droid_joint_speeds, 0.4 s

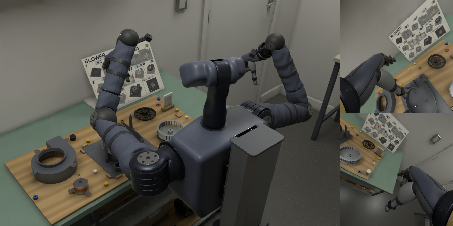R joints -6 70 64 123 88 -114 16, 322 -467 306, 0 0 -100, 100 0 0, 72, tips 15 -12 123, 16 104 124, 6 45 82, -10 41 79, -22 39 81. L joints 84 -4 -37 76 26 -115 42, 610 -12 339, 0 0 -100, -100 0 0, 96, tips 15 12 123, 21 -106 124, 4 -106 125, -13 -107 122, -28 -104 102. Torso joints 630. Base. Camera -538 649 1050, 64 -52 -57, -62 -79 2

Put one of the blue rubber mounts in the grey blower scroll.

[0.01, 0.03, 0.00, -0.01, 0.02, 0.00, 0.02, 0.32, 0.000, 0.017, 0.002, 0.000, -0.018, 0.002, 0.000, 0.002, -0.009, 0.000, 0.003, -0.009, 0.002, 0.000, -0.012, 0.03, -0.01, 0.01, -0.03, 0.01, -0.01, -0.01, 0.00, 0.000, 0.000, 0.000, 0.000, 0.000, 0.000, 0.000, 0.000, 0.000, 0.000, 0.000, 0.000, 0.000, 0.000, 0.000, 0.000, 0.000, 0.000, 0.000]
